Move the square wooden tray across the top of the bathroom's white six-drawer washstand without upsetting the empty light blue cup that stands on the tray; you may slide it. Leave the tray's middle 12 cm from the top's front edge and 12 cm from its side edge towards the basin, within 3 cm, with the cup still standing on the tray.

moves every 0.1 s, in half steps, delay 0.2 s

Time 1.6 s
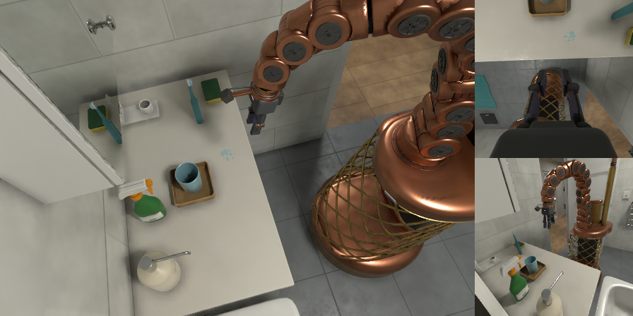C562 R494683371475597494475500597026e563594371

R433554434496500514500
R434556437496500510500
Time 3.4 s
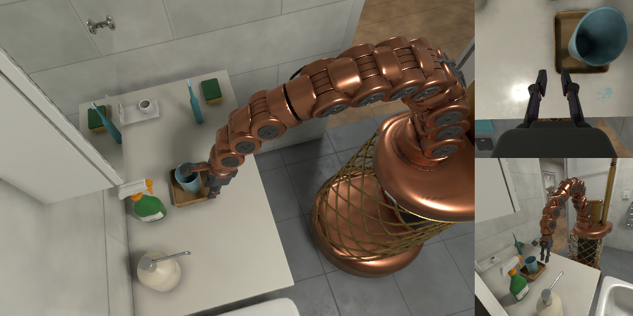C562 R463723343466594491475500597026e531627354

R483540497
R488530497
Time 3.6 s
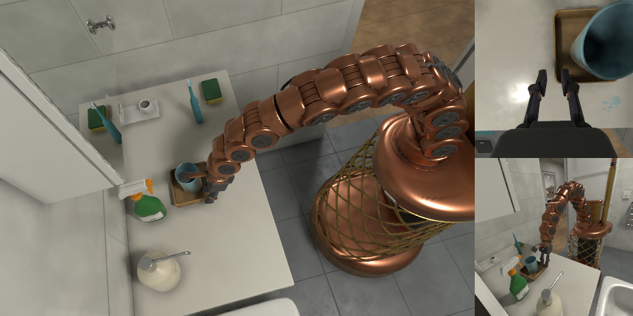C562 R461729343466594491476500597026e528632354

hold
hold
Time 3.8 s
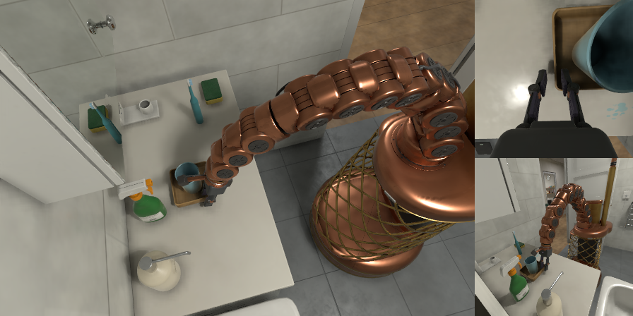C562 R460733342466594491476500597026e526635354

hold
hold
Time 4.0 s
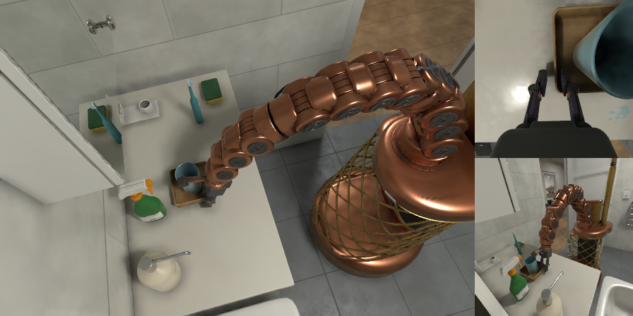C562 R460733342465593491476500597026e526635354

hold
R500500500
R500500500500500500474
hold
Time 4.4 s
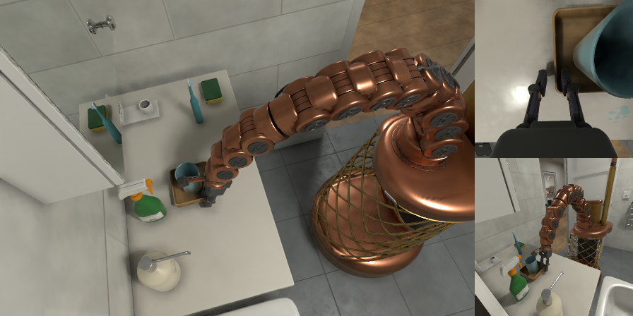C562 R459733342465593491476500597026e526635354

hold
hold
